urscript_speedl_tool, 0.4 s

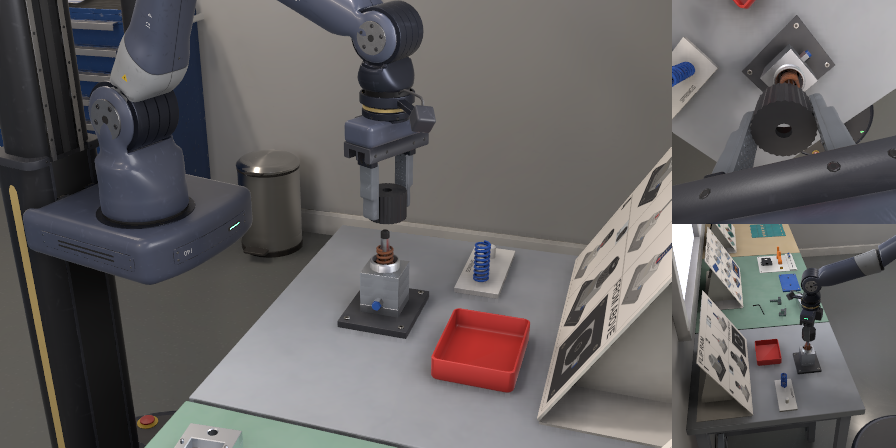R 59 414 1005, 0 100 0, -72 0 -69, 50. Base. Camera 1423, -1 40 92, 100 2 0

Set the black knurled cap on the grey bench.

speedl(in_tool([-0.077, -0.170, -0.001, -0.01, 0.01, -0.38]), a=5)
rq_move(161)
set_base([0.000, 0.000, 0.000])
